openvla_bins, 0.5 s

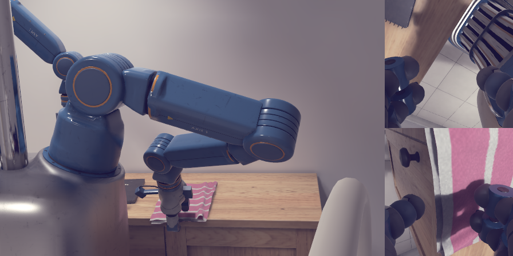R -39 220 1387, 13 75 65, 11 -66 74, 43, tips 0 -34 116, 15 32 118, -15 32 118. L -297 55 1419, 5 98 20, 42 16 -90, 50, tips 0 37 116, 15 -36 118, -15 -35 118. Camera 496, -5 -98 -19

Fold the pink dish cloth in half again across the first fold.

127 129 131 136 126 128 87 128 130 128 127 126 127 128 126 128 128 128 128 128 128 128 110 128 128 128 128 128 128 128 128 128
